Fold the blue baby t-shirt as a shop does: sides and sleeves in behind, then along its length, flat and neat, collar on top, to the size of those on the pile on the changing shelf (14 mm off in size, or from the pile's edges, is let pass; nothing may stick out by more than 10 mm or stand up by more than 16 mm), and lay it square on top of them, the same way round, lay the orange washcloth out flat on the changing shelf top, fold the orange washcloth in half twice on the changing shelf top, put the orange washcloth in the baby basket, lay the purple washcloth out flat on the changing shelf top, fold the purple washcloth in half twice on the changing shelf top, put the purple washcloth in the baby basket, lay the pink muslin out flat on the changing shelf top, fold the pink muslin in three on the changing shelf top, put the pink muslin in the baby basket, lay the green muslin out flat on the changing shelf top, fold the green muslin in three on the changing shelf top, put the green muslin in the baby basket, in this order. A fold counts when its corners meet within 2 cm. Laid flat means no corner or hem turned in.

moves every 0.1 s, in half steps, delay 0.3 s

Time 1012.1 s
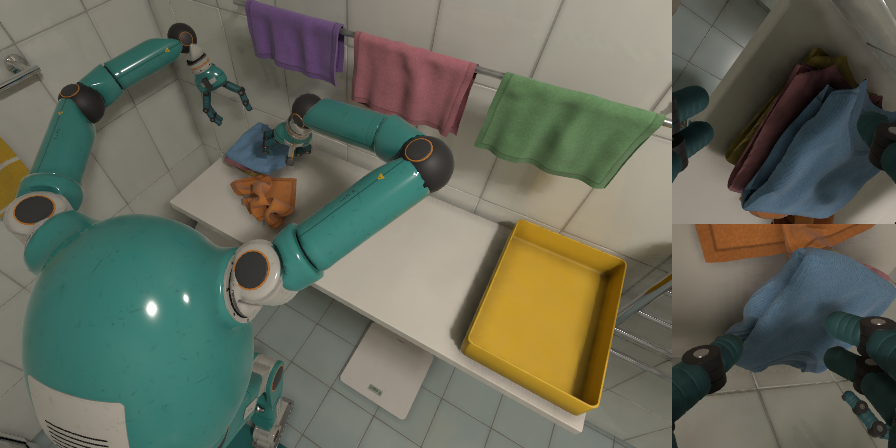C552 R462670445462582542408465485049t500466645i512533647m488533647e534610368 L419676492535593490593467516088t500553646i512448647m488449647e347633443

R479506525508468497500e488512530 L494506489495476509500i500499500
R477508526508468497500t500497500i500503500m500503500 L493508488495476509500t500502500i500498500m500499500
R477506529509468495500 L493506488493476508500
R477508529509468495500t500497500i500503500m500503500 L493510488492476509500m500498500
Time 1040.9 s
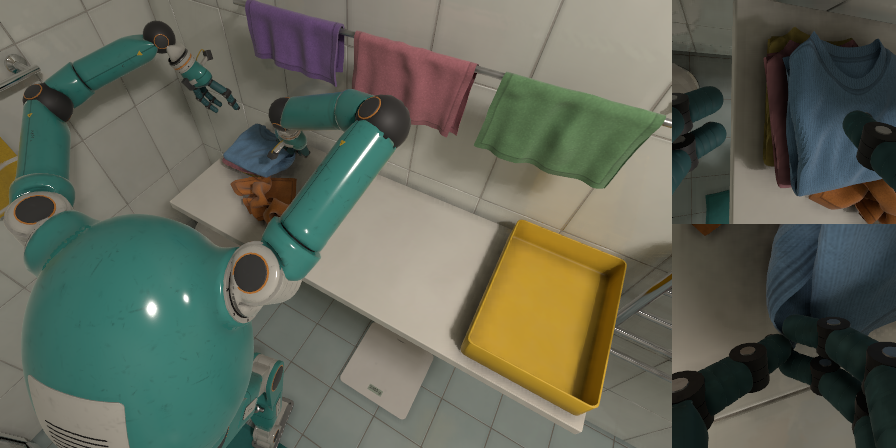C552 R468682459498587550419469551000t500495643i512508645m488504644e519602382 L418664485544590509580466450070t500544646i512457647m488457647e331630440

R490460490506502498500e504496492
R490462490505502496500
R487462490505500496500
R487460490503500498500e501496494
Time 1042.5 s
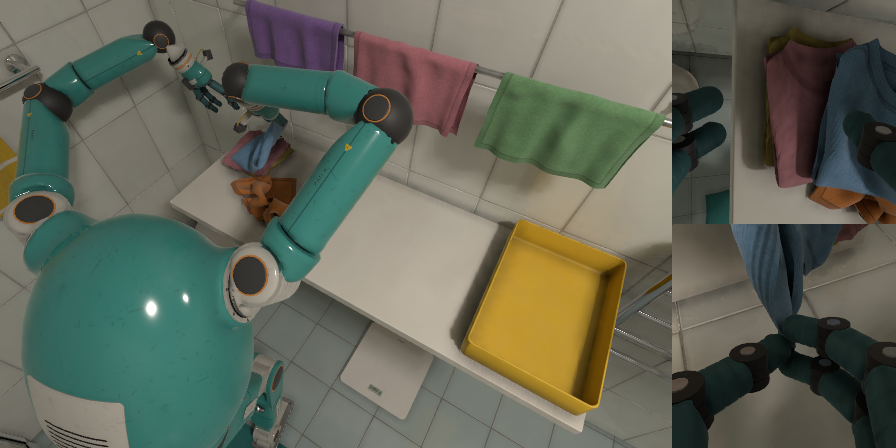C552 R459647450507578562420467550000t500495643i512508645m488504644e518596377 L418664485544589509580466450070t500544646i512457647m488457647e331630439

R487456490506502498500e491492502
R487456490506502498500e489494506
R488458489506502498500e491498507
R494476492e495502507
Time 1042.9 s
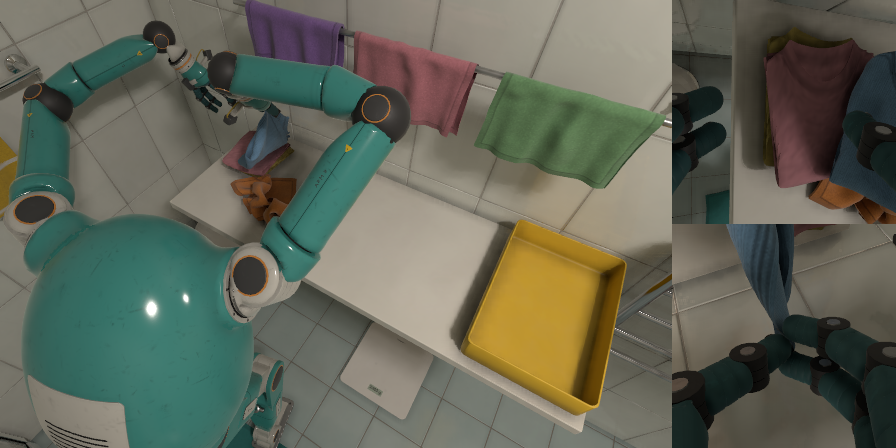C552 R456636447510575566420466550000t500495643i512508645m488504644e517595377 L418664485544590509580466450070t500544646i512457647m488457647e331630440

R498492497502502499500
R500500500
hold
hold
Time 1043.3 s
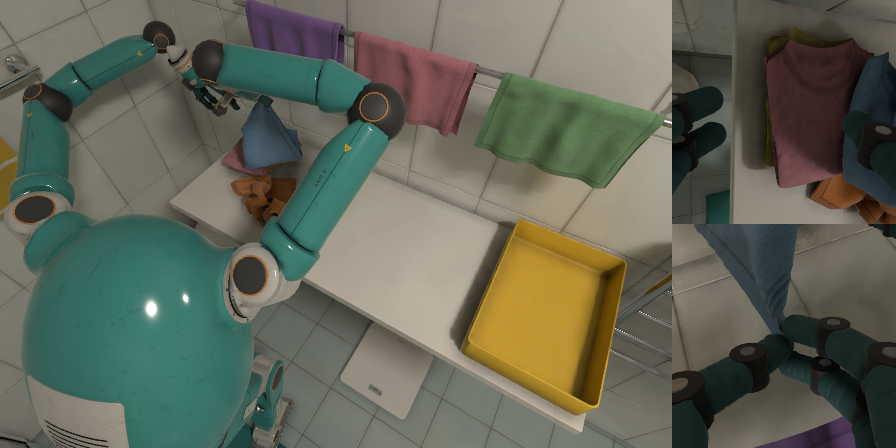C552 R454629446511572568420466550000t500495643i512508645m488504644e516595378 L418665485544590509580466450070t500544646i512457647m488457647e331630440

hold
hold
hold
hold
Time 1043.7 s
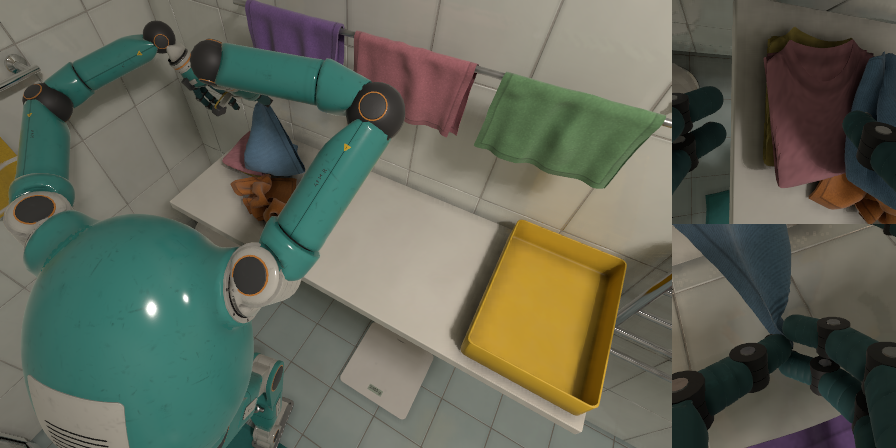C552 R454629446512572568421466550000t500495643i512508645m488504644e515594378 L418664485544590509580466450070t500544646i512457647m488457647e331630439

hold
hold
hold
hold
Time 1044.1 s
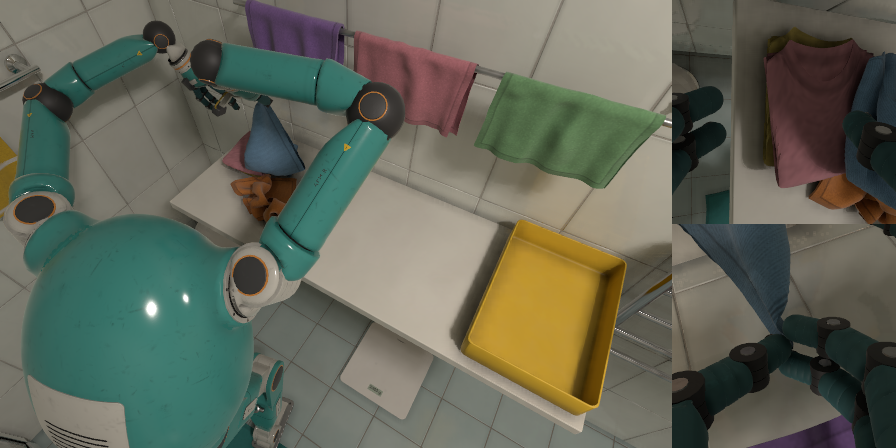C552 R454629446512572568421466550000t500495643i512508645m488504644e515594378 L418664485544590509580466450070t500544646i512457647m488457647e331630439

hold
hold
hold
hold
hold
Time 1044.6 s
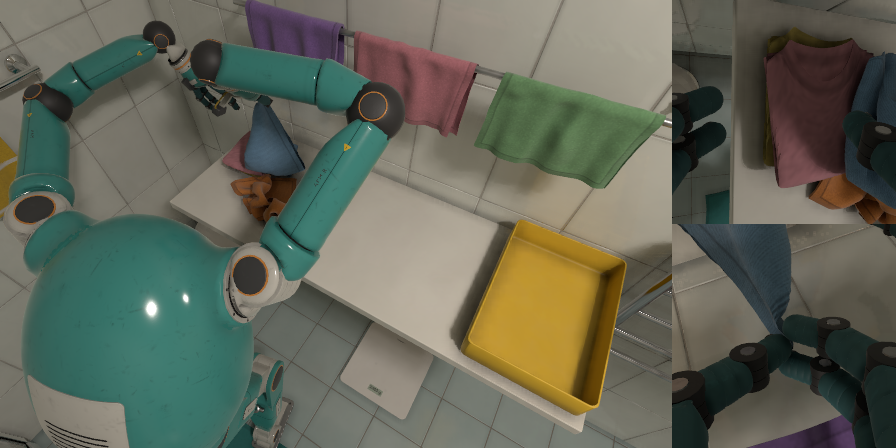C552 R454629446512572568421466550000t500495643i512508645m488504644e515594378 L418664485544590509580466450070t500544646i512457647m488457647e331630439

hold
hold
hold
hold
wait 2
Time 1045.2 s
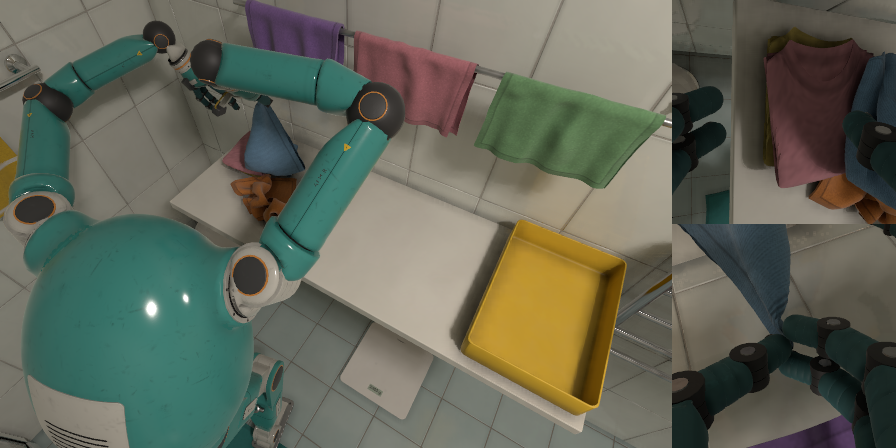C552 R454629446512572568421466550000t500495643i512508645m488504644e515594378 L418664485544590509580466450070t500544646i512457647m488457647e331630439

hold
hold
hold
hold
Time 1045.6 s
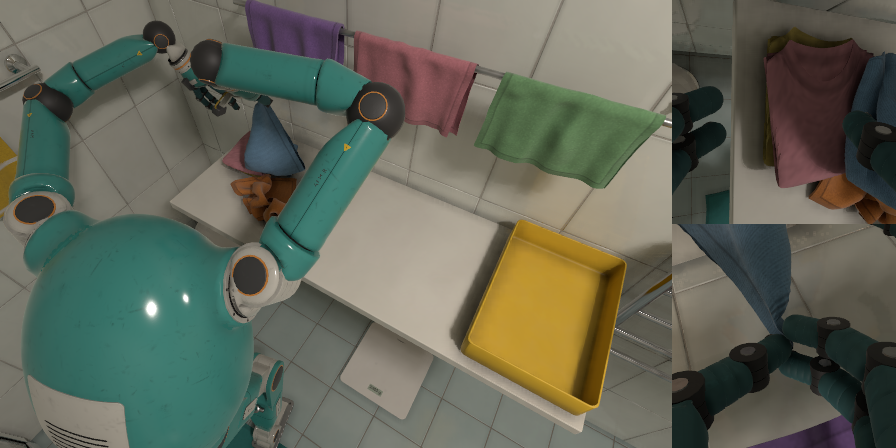C552 R454629446512572568421466550000t500495643i512508645m488504644e515594378 L418664485544590509580466450070t500544646i512457647m488457647e331630439

hold
hold
hold
hold
